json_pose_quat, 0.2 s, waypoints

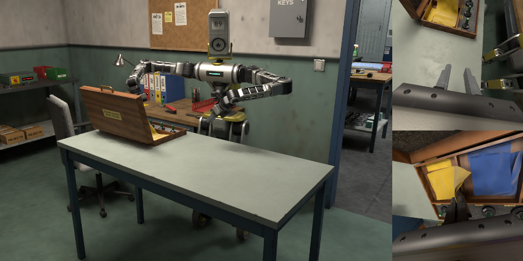R 423 -337 138, 4 33 -94, -14 -93 -33, 2. L 396 115 159, -12 -70 -71, -99 16 0, 30. Base. Camera 2037 950 680, -83 -47 -30, -49 87 -1
{"right": {"position": [0.423, -0.337, 0.138], "rotation": [0.166, -0.983, 0.072, -0.010], "gripper": 0.002}, "left": {"position": [0.396, 0.115, 0.159], "rotation": [0.292, 0.599, -0.704, 0.246], "gripper": 0.030}, "base": [0.000, 0.000, 0.000]}

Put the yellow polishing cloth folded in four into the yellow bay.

{"right": {"position": [0.424, -0.322, 0.130], "rotation": [0.117, -0.990, 0.077, -0.010], "gripper": 0.000}}
